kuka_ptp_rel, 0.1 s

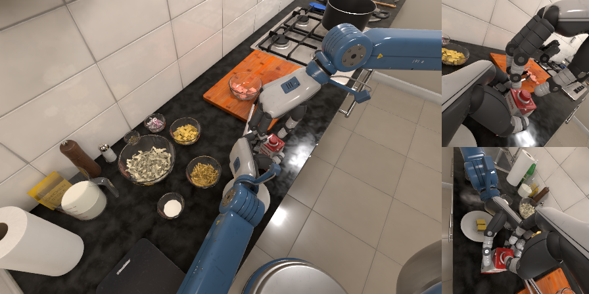R joints 67 20 -84 106 -104 57 167, 532 168 167, 0 1 -100, -9 100 1, 33, tips 24 43 175, 33 97 178, 9 97 178, -14 57 94, -31 56 85. L joints -24 40 -18 128 -4 -24 105, 533 165 92, 41 -79 -46, -89 -46 0, 54, tips 22 -26 177, 30 -102 179, 6 -101 179, -17 -101 172, -40 -95 155. Torso joints 587. Camera 145 383 693, 57 -8 -82, -14 -99 0

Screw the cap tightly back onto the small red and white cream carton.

R: PTP_REL {A1 0.19, A2 -0.71, A3 0.24, A4 -1.71, A5 3.96, A6 1.35, A7 -6.82}
R: GRIP(38.8)
L: GRIP(65.8)
L: SET_thumb({thumb_x 0.2, thumb_y 2.1, thumb_z -0.1})
L: SET_index({index_x 0.0, index_y -3.0, index_z -0.3})
L: SET_middle({middle_x 0.0, middle_y -2.9, middle_z -0.1})
L: SET_ring({ring_x 0.0, ring_y -4.0, ring_z 0.0})
L: SET_little({little_x 0.0, little_y -7.1, little_z 0.0})
